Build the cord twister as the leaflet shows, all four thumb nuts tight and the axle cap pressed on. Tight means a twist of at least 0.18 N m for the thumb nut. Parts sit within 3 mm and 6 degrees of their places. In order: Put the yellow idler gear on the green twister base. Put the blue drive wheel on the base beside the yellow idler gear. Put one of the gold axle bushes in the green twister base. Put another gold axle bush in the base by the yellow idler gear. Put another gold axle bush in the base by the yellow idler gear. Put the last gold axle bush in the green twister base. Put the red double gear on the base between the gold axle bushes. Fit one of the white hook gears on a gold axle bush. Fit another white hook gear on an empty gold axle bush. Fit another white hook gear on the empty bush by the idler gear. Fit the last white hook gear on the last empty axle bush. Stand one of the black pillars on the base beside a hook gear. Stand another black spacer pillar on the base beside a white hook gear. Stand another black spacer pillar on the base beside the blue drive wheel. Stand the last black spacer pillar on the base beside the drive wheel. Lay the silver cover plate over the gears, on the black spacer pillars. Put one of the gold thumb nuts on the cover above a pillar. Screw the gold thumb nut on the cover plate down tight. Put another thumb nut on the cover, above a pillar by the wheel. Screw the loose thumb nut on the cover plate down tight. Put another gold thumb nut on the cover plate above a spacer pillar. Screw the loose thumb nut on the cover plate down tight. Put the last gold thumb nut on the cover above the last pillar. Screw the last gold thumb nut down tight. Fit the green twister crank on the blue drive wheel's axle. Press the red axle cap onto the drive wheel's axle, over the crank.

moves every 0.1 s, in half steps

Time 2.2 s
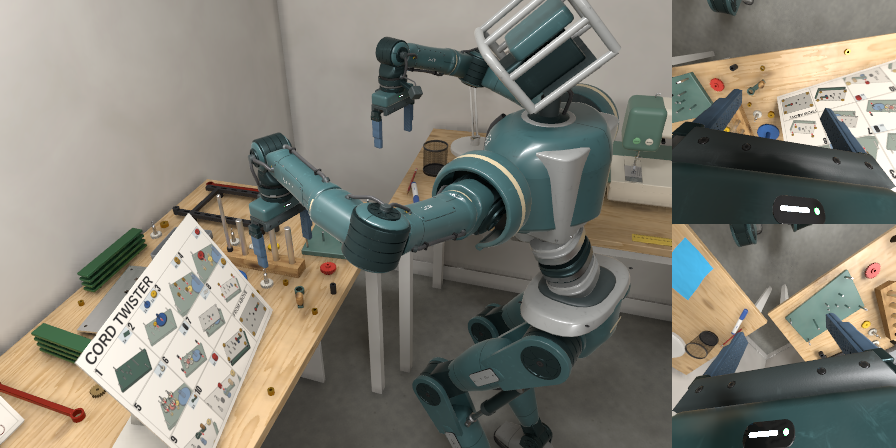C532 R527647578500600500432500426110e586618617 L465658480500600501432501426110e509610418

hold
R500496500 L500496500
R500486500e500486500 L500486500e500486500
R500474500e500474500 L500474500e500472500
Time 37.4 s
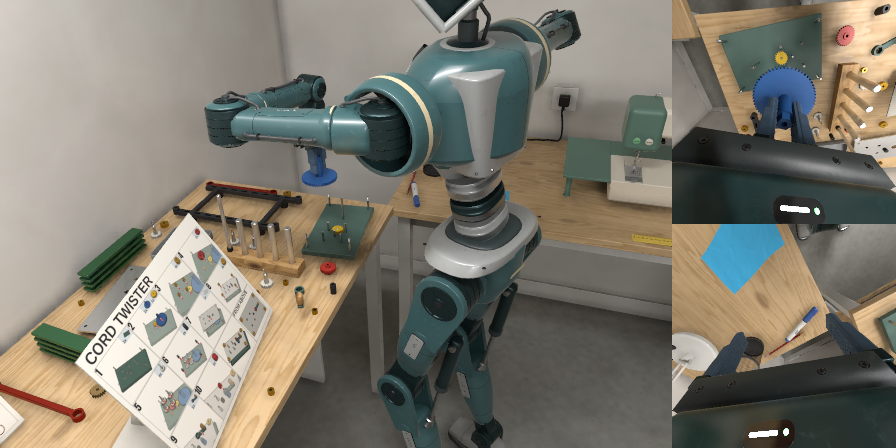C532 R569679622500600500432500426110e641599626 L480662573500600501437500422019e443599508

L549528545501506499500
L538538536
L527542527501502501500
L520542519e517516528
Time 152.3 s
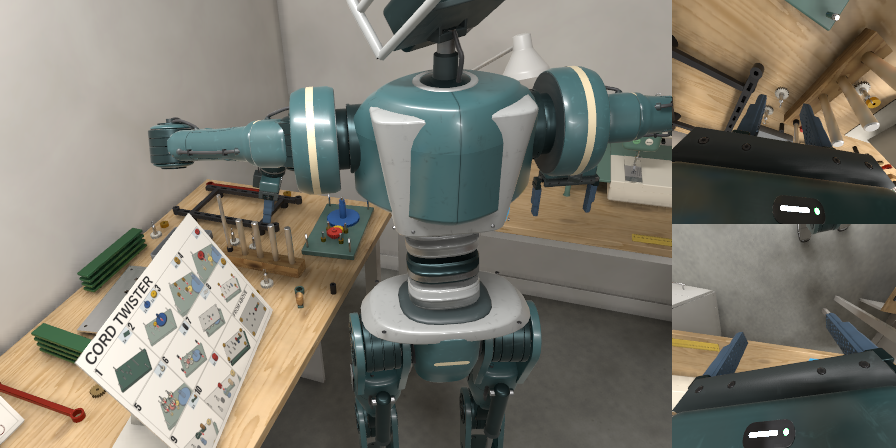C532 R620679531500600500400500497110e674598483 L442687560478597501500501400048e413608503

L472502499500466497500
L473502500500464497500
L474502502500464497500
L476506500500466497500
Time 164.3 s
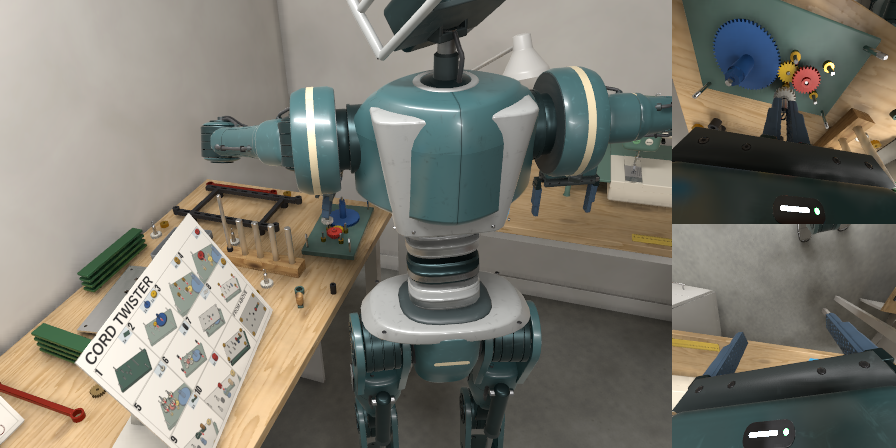C532 R620679530500600500400500497110e674598483 L481695570483598506477502403009e432617525

L497506503
L498506504
hold
L501508501
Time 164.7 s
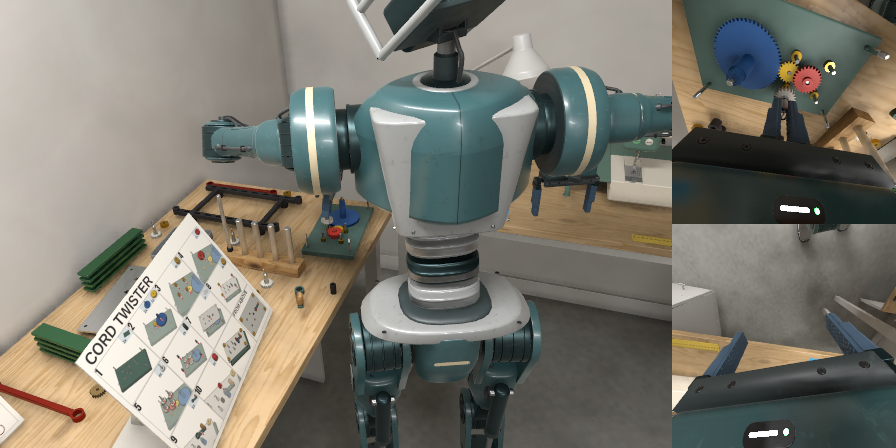C532 R620679530500600500400500497110e674598483 L480695570483598505477501403009e432617525

L503506500
L504506499
L506506497
L506506495
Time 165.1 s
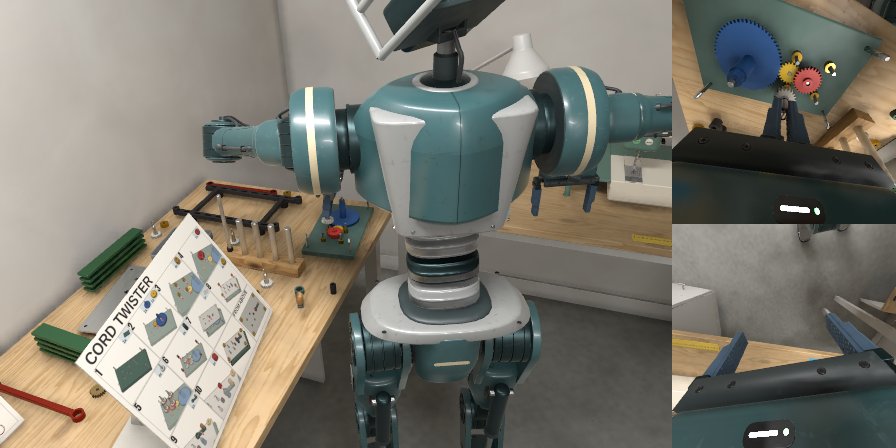C532 R620679531500600500400500497110e674598483 L481695570482598505478501403009e433617525

L503506492
L500506492
L497506494
L493506495
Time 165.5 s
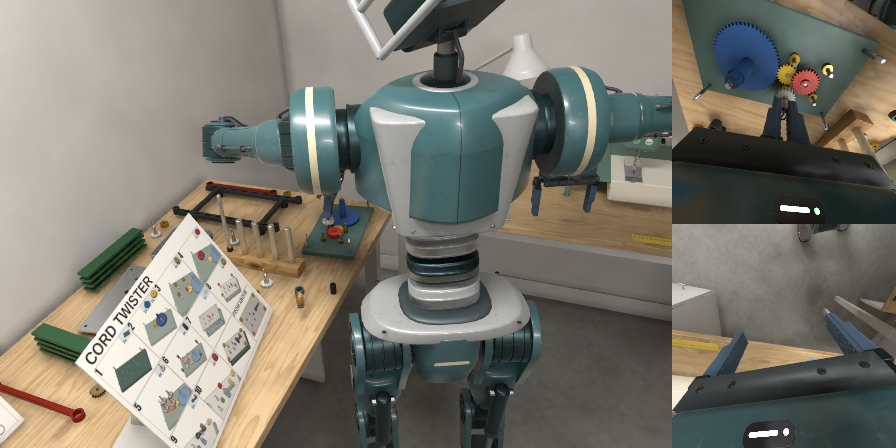C532 R620679531500600500400500497110e674598483 L481695569483598506477502403009e432617525

L492508494
L493508495
L497508497
L499508499
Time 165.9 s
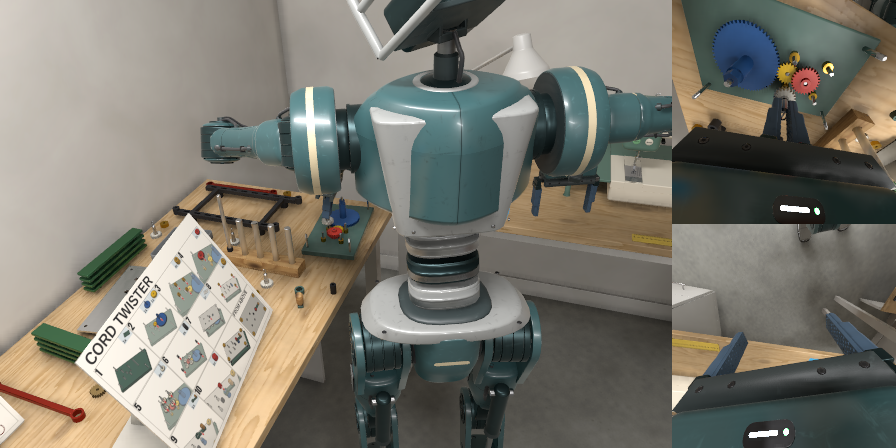C532 R620679531500600500400500497110e674598483 L481695569483598506477502403009e432617525

hold
hold
L499504499
L499506499
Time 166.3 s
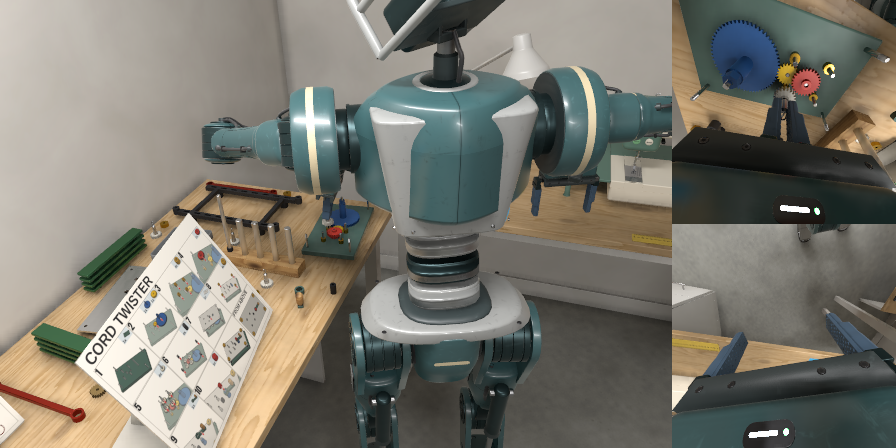C532 R620679531500600500400500497110e674598483 L481696569483598506477502403009e432618525

L499506499500500500500
L499506499
L500506500500500500500
L500508500
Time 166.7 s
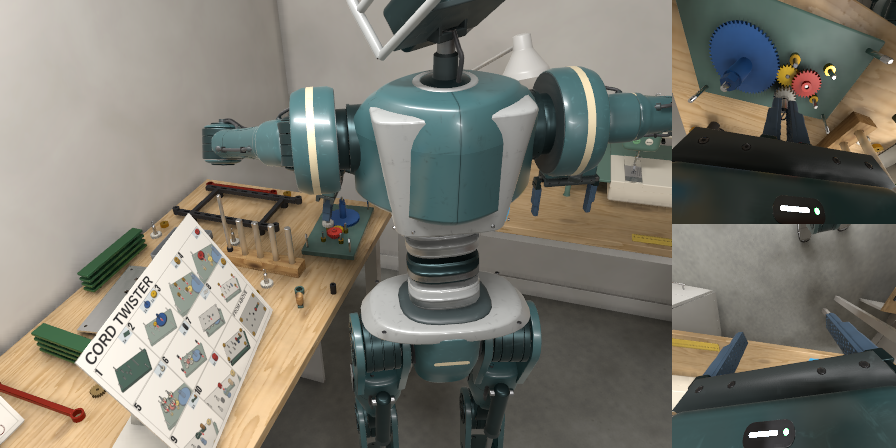C532 R620679531500600500400500497110e674598483 L481697569483598506477502403009e432619525

L500506500501500499500
L500506500
L503506500
L503506500
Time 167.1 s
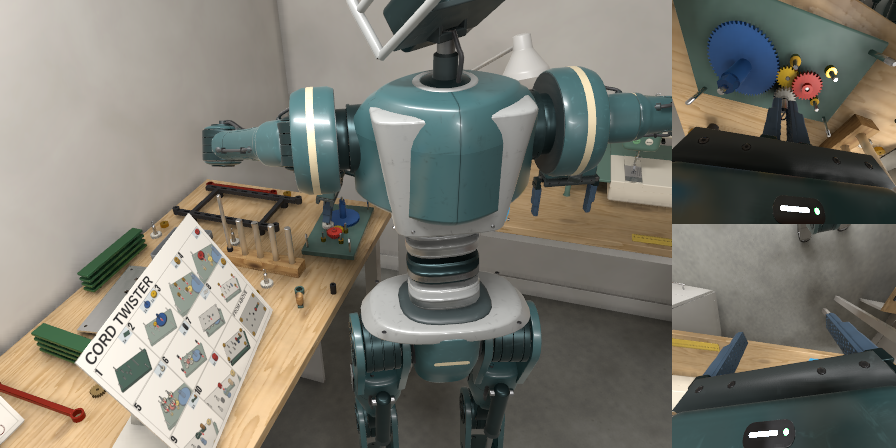C532 R620679531500600500400500497110e674598483 L481699569484598507477503403009e432619524

L500506500
L500506500
L500506500
hold
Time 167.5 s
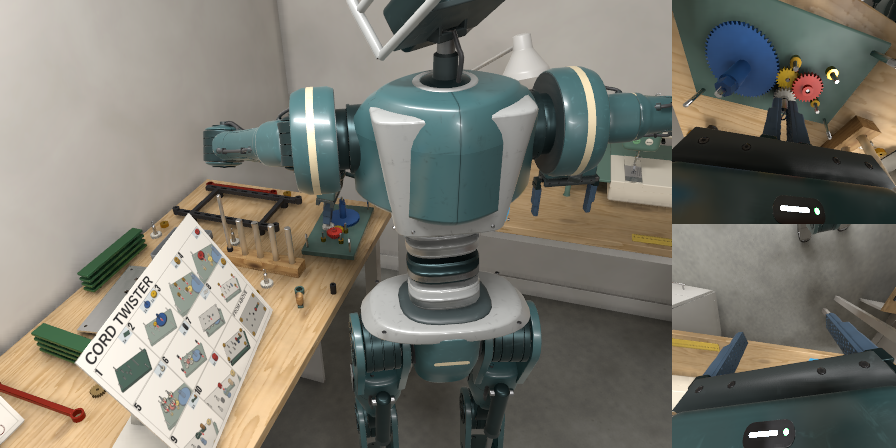C532 R620679531500600500400500497110e674598483 L481700569484598506477503403009e433620524

L501506499
hold
L500508500
hold
L500506500
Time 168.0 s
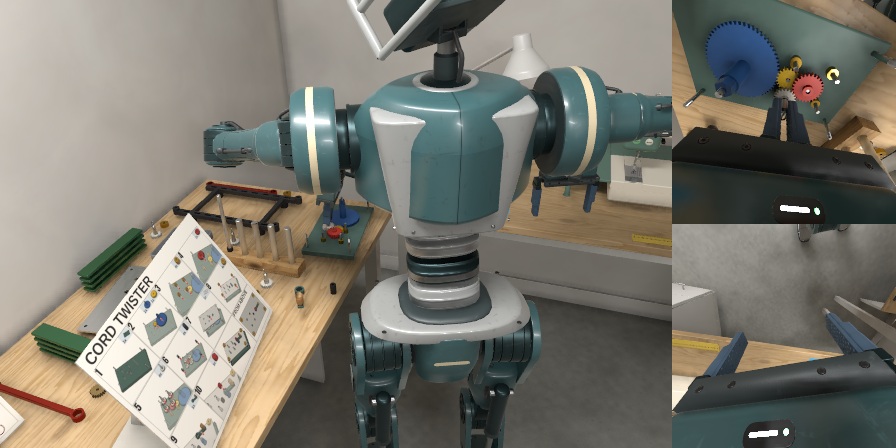C532 R620679530500600500400500497110e674598483 L481700570484598506477503403009e433620524

hold
L499506499499500501500
hold
L500500500500500500500
hold
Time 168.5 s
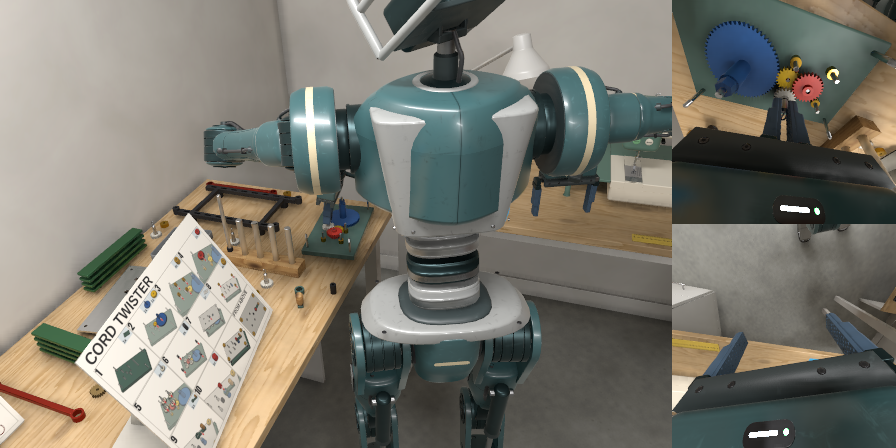C532 R620679531500600500400500497110e674599483 L481700570484598506477502403009e433620525

hold
hold
hold
L500500500500500500515
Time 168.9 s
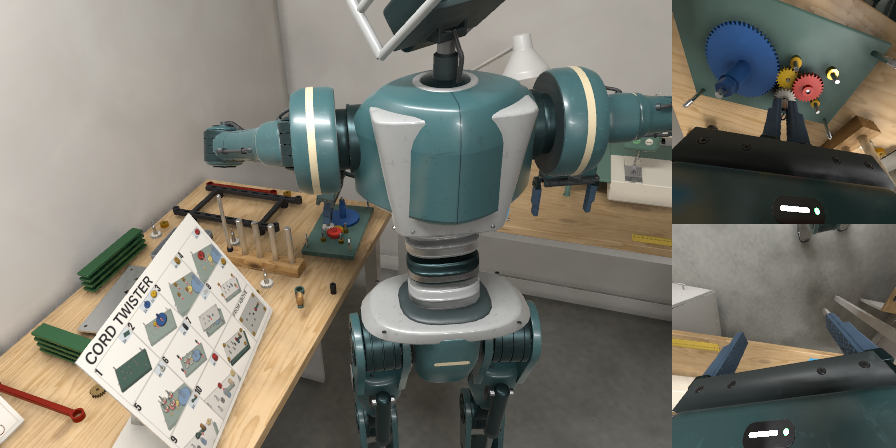C532 R620679531500600500400500497110e674598483 L481700570484598506477502403009e433620524

L500500500500500500513
hold
hold
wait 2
L500494500
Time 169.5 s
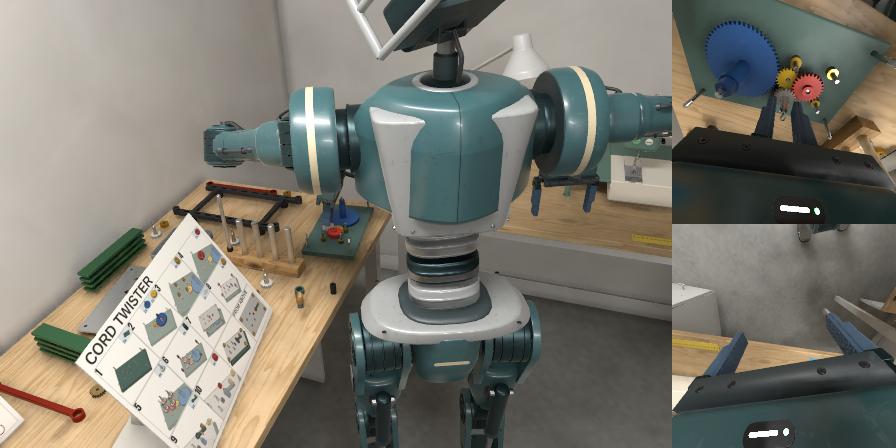C532 R620679531500600500400500497110e674598483 L481700569484598506477502403022e433620524

L500486500
L500474500
L497462500
L490448501
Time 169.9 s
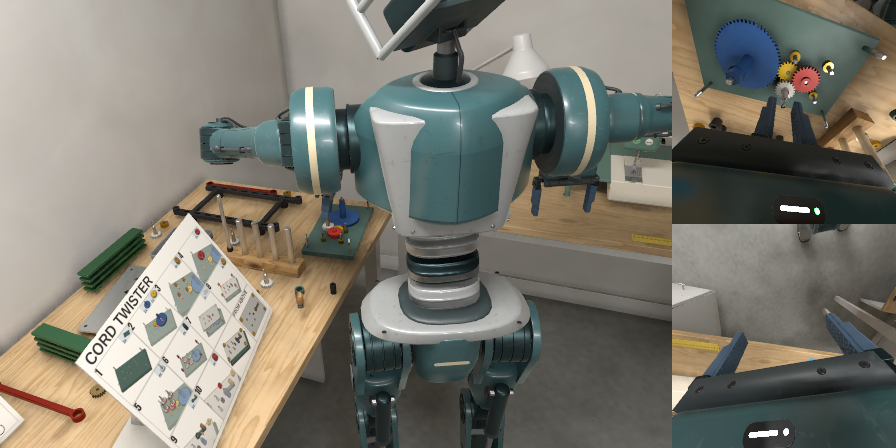C532 R620679531500600500400500497110e674598483 L480693570484598506477503403022e431618524

L480444502500498500500
L453458499500494500500
L427478497499490501500
L414492498499490501500e461478460
